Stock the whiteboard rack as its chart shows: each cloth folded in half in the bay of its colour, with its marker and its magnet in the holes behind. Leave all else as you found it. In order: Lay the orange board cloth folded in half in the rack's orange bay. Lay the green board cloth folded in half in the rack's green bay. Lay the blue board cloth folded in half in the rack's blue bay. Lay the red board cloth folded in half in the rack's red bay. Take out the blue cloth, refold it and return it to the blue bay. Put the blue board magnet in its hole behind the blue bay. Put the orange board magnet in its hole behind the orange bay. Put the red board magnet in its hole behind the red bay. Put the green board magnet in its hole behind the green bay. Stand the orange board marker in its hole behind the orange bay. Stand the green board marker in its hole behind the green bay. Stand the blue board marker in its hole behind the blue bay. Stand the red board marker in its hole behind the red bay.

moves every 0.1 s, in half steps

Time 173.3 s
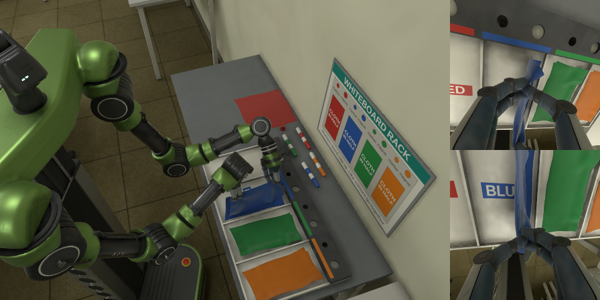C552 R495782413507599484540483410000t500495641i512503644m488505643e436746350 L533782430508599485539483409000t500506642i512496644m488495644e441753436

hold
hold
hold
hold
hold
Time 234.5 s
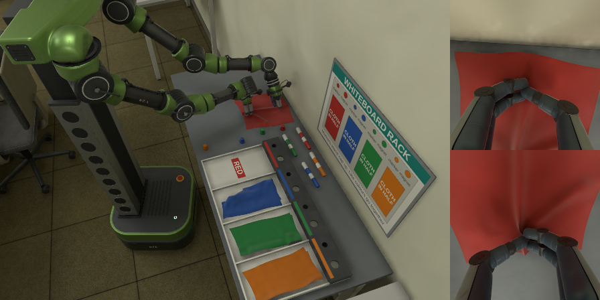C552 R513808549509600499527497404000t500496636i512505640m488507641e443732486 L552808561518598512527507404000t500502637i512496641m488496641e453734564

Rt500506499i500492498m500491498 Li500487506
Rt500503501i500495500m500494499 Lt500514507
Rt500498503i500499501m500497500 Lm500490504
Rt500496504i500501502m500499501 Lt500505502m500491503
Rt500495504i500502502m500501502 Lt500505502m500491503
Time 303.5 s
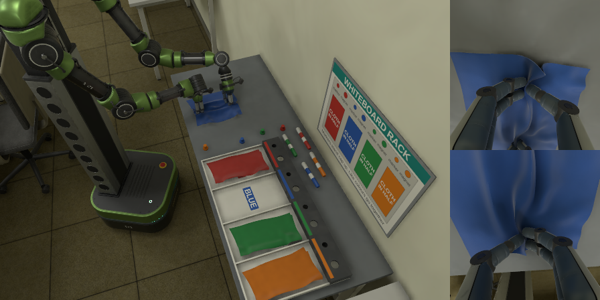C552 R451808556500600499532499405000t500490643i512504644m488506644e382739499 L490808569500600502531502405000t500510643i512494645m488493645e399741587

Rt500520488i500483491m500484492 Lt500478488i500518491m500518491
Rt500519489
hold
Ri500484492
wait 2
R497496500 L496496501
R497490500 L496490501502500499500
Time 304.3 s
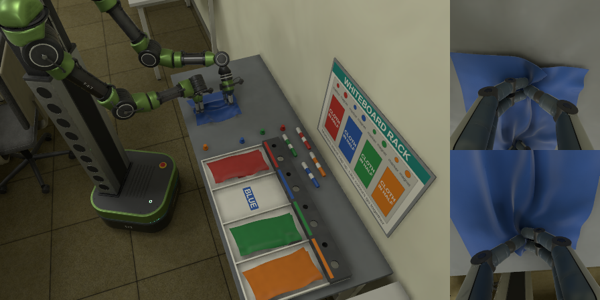C552 R451808556500600499532499405000t500492642i512503644m488504643e382739499 L490808569500600502531502405000t500506641i512497644m488496644e399741587

R496480501 L496480501500500497500
R494470499t500519490 L496470498
R496464498 L497464500
R496464498502500499500 L497462500500500497500
R499464498 L499464498500500497500
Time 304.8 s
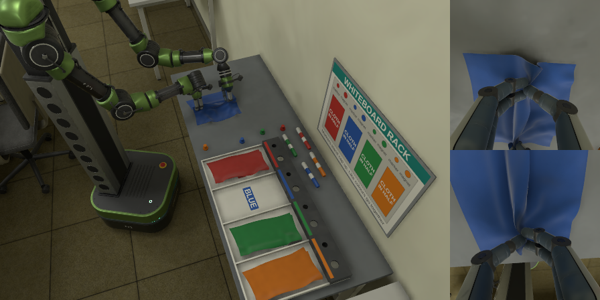C552 R450803556500600499532499405000t500492642i512503644m488504643e380739499 L489803569502600502531502405000t500506641i512497644m488496644e397742587

R497464500m500486493 L499466498499500496500
R497462500 L499466498
R497464500i500484492 L497464500
R497470500 L497468500
R499478498 L496476501
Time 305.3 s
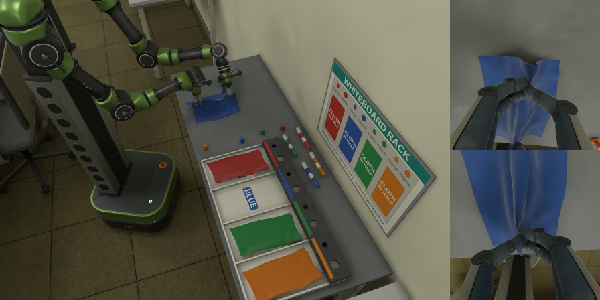C552 R450795556500600500532499405000t500492642i512503644m488504644e380740498 L489795569504600502531501405000t500506641i512497644m488496644e396742587

R499486498
Rt500519489i500483491 L497492500500500497500
hold
hold
R497498500 L499498498500500500500
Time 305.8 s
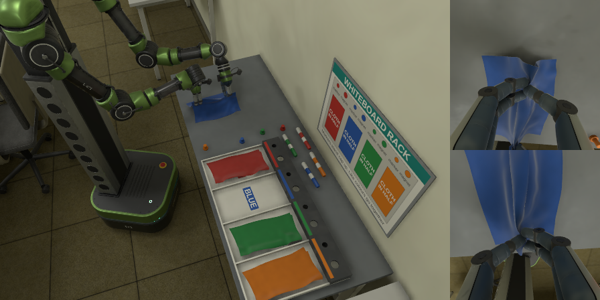C552 R450794556500600500532499405000t500492642i512502644m488504644e380740498 L489794569505600502531501405000t500506641i512497644m488496644e395743587

hold
hold
hold
R499494498 L499494498
R499486498503500500500 L499488498
R497476500 L497476500
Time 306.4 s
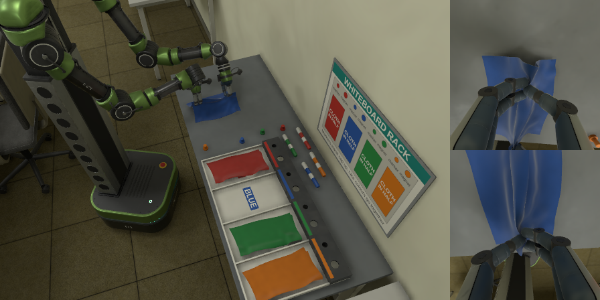C552 R450794556500600500532500405000t500492642i512502644m488504644e380740498 L489794569504600502531501405000t500506641i512497644m488496644e395743587

R496468498 L496468501500500497500
R496460501502500499500 L496460501
R496456501 L496456501500500497500
R496454501 L497452500500502497500
R497454500502500499500 L497452500500502497500
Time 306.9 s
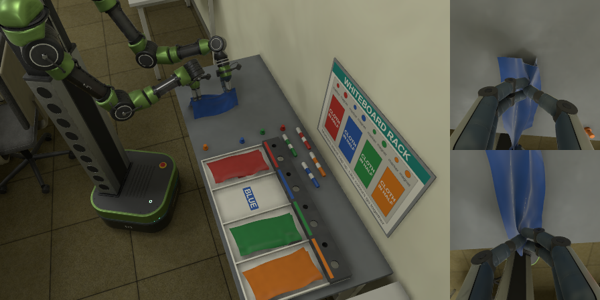C552 R450786556501600501532501405000t500492642i512502644m488504644e380740498 L489786570506600502531500405000t500506641i512497644m488496644e395743587

R496454498 L499452498502502496500
R496454498 L499454498
R493454498500502497500 L496452498502500496500
R493454498 L493452498502500496500
R492454499 L490452497501502494500
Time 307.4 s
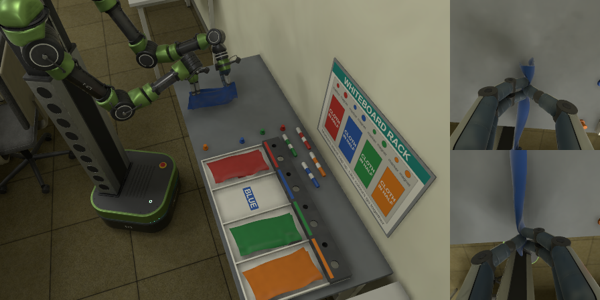C552 R449777556502600502531501405000t500492642i512502644m488504644e380740498 L489776570509600503530500405000t500506641i512497644m488496644e395743587

R490454497 L488456497
R490458497500502500500 L489458495502502496500
R490462497 L490462497502502496500
R492470499502502499500 L492470496
R494480499 L493478498
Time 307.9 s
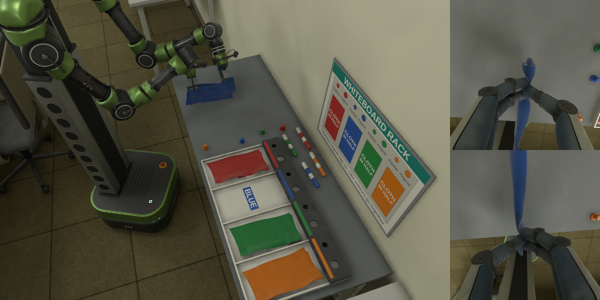C552 R448769556502600502530501405000t500492642i512502644m488504644e380739499 L487769569512599504529500404000t500506641i512497644m488496644e395743587

R494488499
hold
hold
hold
hold
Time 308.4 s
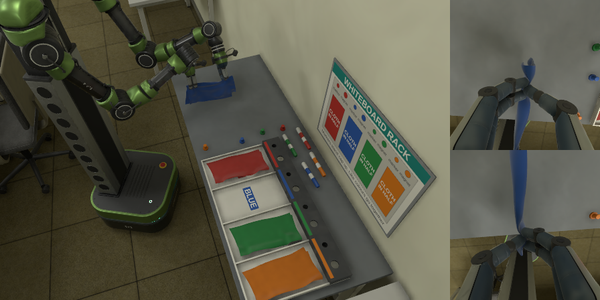C552 R448767556503600502530501405000t500492642i512502644m488504644e380740499 L487767569512599504528500404000t500506641i512497644m488496644e395743587

hold
hold
hold
hold
hold
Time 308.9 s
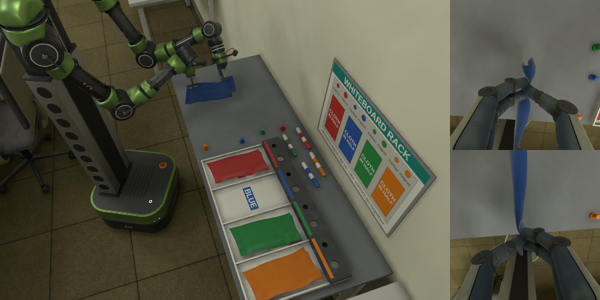C552 R448767556503600502530501405000t500492642i512502644m488504644e380740499 L487767569512599504528500404000t500506641i512497644m488496644e395743587

L497498500500500497500
hold
hold
L497498500500500500500
hold
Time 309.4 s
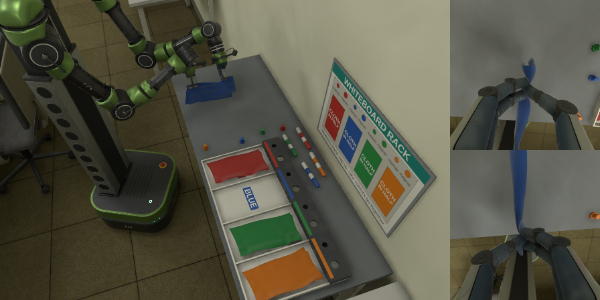C552 R448767556503600502530501405000t500492642i512502644m488504644e380740499 L487767569513599504528500404000t500506641i512497644m488496644e394743587

L499498498
hold
hold
R499500498
R499504498498500501500 L497504500
R502508499 L499512498500500503500
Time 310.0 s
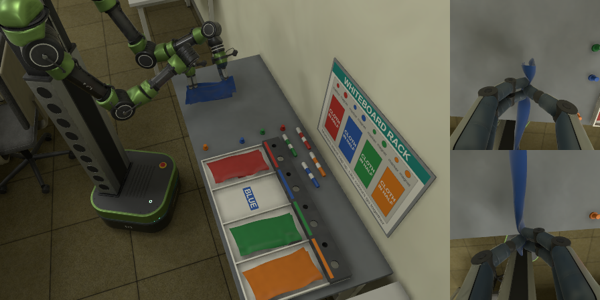C552 R448768556502600502530501405000t500492642i512502644m488504644e380740499 L487767569512599504528500404000t500506641i512497644m488496644e395743587

R505514496498498504500 L500524500499498506500
R509520491498498507500 L504532499499498508500
R511522485499498508500 L505536496497498510500
R512522476498500507500 L506536491
R512520472499500506500 L507534480498500507500
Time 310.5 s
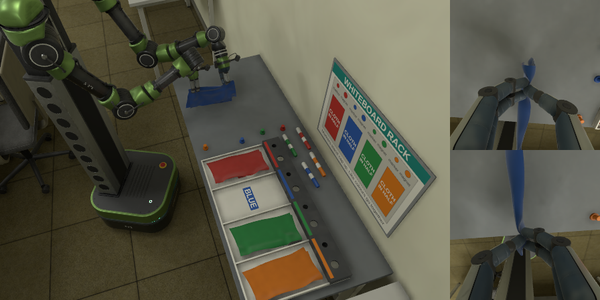C552 R450772554498600500531501405000t500492642i512502644m488504644e382739499 L488774569507600502529500404000t500506641i512497644m488496644e396742587

R511518467 L510532470
R508518467 L510528463498500504500
R506518468 L511524460
R506518468 L508522460
R508516467 L508520460
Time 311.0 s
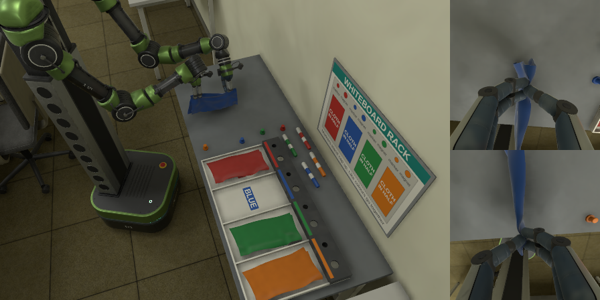C552 R452775548497600500531501405000t500492642i512502644m488504644e383739496 L490780562504600501529500404000t500506641i512497644m488496644e399741585

R508514467 L508516460
R508510467 L509512461
R506508471 L509510464
R506506474 L508506470
R505504479 L506504478
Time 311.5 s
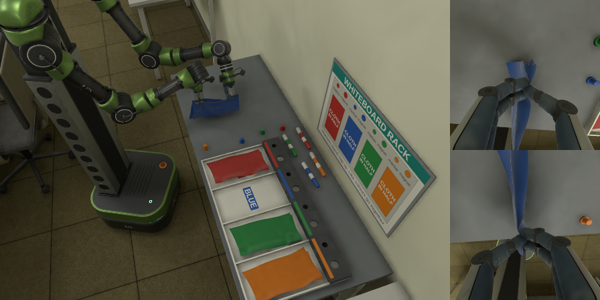C552 R454778541497600500531502405000t500492642i512502644m488504644e383739494 L493783554504600502529500404000t500506641i512497644m488496644e401740583

R502502486 L504502485
L501500492
L499498496
R499498498
hold
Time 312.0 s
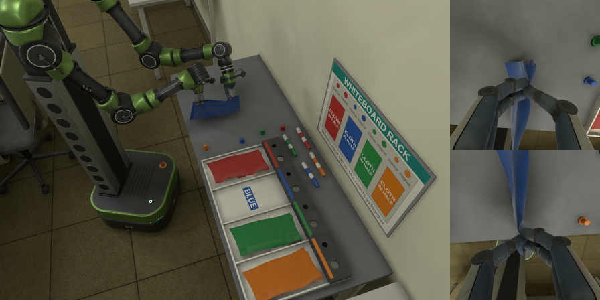C552 R455778540497600500531501405000t500492642i512502644m488504644e383740493 L493783552504600501529500404000t500506641i512497644m488496644e401740582

hold
hold
hold
hold
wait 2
R498504501 L497504502
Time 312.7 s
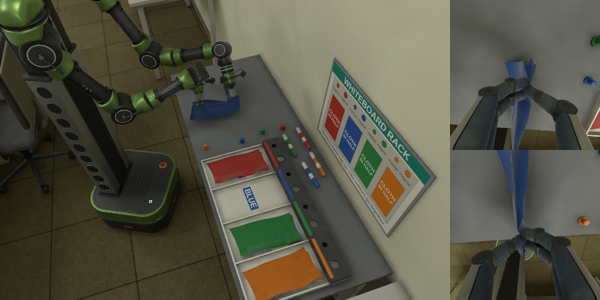C552 R455778540497600500531501405000t500492642i512502644m488504644e383740493 L493783552504600501529500404000t500506641i512497644m488496644e401740582

R498508504 L496510505
R497514510 L493516510
R493516515 L491520514
R493518520 L491522519
R491518521 L493520520
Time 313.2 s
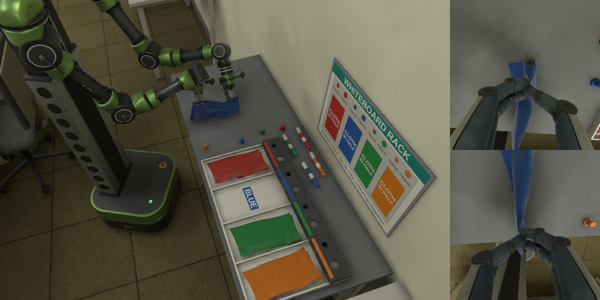C552 R454782542496600500531501405000t500492642i512502644m488504644e382740494 L492787555504600501529500404000t500506641i512497644m488496644e400741583

R491516521 L493520520
R493516520 L493520520
R491518519 L493520520
R492518516 L494520519
R492516513 L493516515
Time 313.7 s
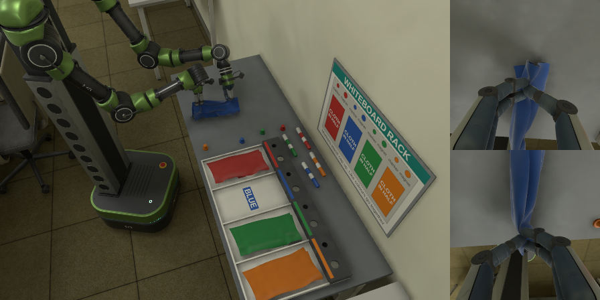C552 R453786547497600500531501405000t500492642i512502644m488504644e382740495 L491792559504600501529500404000t500506641i512497644m488496644e398741584

R494512509 L494512509i500516492
L496506505
hold
hold
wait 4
R499496491 L499498491
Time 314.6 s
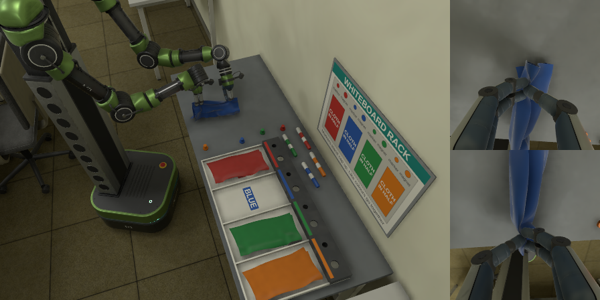C552 R452787548497600500531501405000t500492642i512502644m488504644e381740496 L491793561504600501529500404000t500506641i512497644m488496644e398742585

R501494484498500501500 L503496483
R505492476 L505496476
R507490472497502500500 L507496472
R507490472 L506496474
R504490478 L504496478
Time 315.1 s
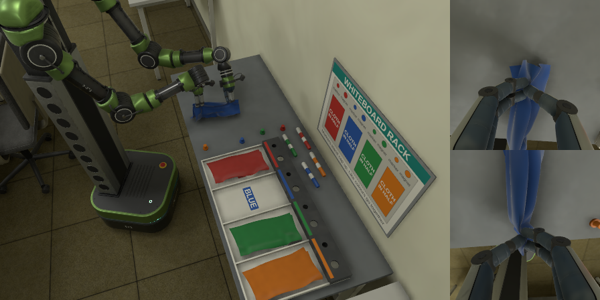C552 R454786543496600499530500405000t500492642i512502644m488504644e382740494 L492793556504600501529500404000t500506641i512497644m488496644e399741583

R502492486 L502496486
R500494493
hold
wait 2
Lt500485492i500513493m500512494
L497496500t500496498i500502498m500502499
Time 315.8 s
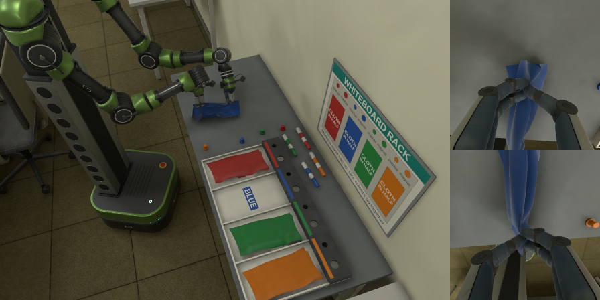C552 R454785542497600499530500405000t500492642i512503644m488504644e382740494 L493792555504600501529500404000t500506641i512497644m488496644e400741583

Lt500509503i500489502m500490502
Lt500513504i500485503m500485503
L497498500501500502500t500515504i500485502m500485502
Lt500508502i500492501m500491501
Lm500497500
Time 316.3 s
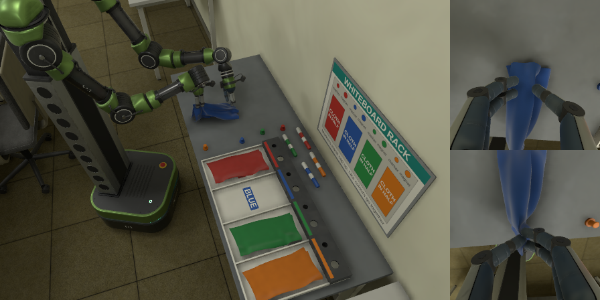C552 R454785542497600499530500405000t500492642i512502644m488504644e382740494 L493792555504600502529501404022t500520646i512481646m488481646e400741583

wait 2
L496496498
L496492498
L497488500
L497484502496500498500
L495478506492500496500
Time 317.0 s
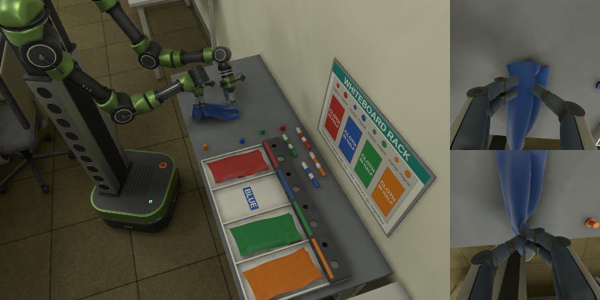C552 R454785542497600499530500405000t500492642i512502644m488504644e382740494 L493791555504600502529501404022t500520646i512481646m488481646e400741583

L494478512486500495500
L493478515481500494500
L493486518478500494500
L493492518475502493500
L494496519474502494500
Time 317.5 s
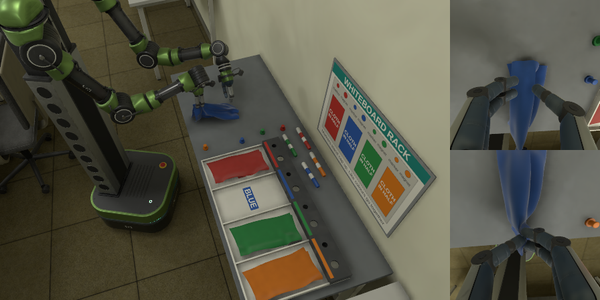C552 R454785542497600499530500405000t500492642i512502644m488504644e382740494 L492787557508599488529487405022t500520646i512481646m488481646e396742586

L493498518474500494500
L491500519474500494500
L490498517474500494500
L492498516478500496500
L492498513482502499500
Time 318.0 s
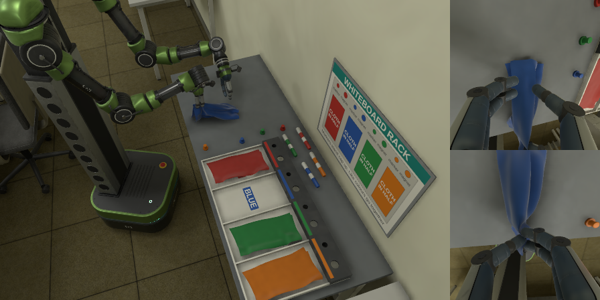C552 R454785542497600499530500405000t500492642i512502644m488504644e382740494 L491787560511595472528469409022t500520646i512481646m488481646e393743589

L493500508487502499500
hold
hold
hold
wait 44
L498500501496494498500t500506500i500494500m500494500
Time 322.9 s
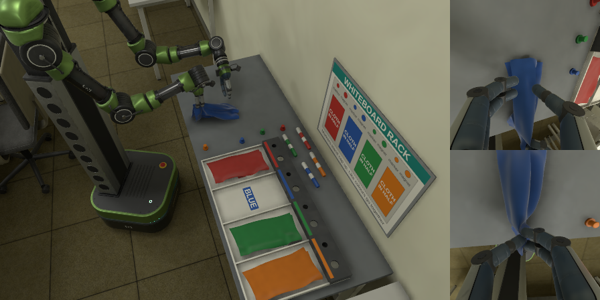C552 R454785542497600499530500405000t500492642i512502644m488504644e382740494 L490788562511593465527463411022t500520646i512481646m488481646e393744590

L498502501492490496500t500514500i500485500m500486500
L498508504485484493500t500514500i500485500m500486500
L499514506482480493500
L499522506482480493500m500495500
L498528504484482492500
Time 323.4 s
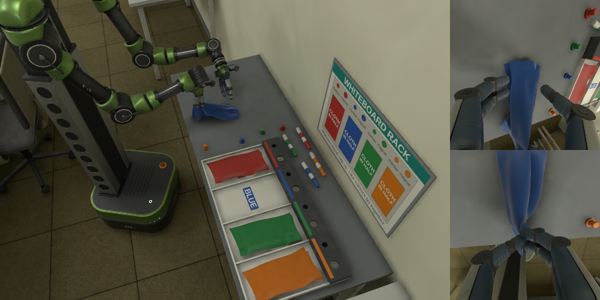C552 R454785542497600499530500405000t500492642i512502644m488504644e382740494 L490790562519589458534454418051t500535646i512466647m488467646e388745591

L500532503488486494500t500501500
L500536500491490494500
L504540495
L505546489
L507542482
